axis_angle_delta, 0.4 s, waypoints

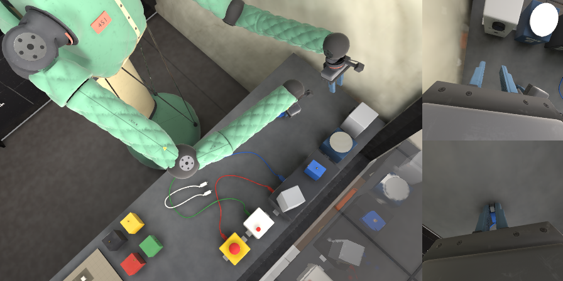R 763 146 15, 0 0 -100, 82 -58 0, 13. L 906 259 173, 32 -12 -94, -34 -94 0, 33. Base. Camera 825 -440 1336, -22 24 -95, 89 44 -9

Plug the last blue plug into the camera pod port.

right position: 2.6 1.4 7.0; rotation: 0.55 0.59 -0.60 25.0; gripper: 0.0
left position: 0.0 0.0 0.0; rotation: 0.80 -0.60 0.05 0.1; gripper: 4.3
base: 0.0 0.0 0.0
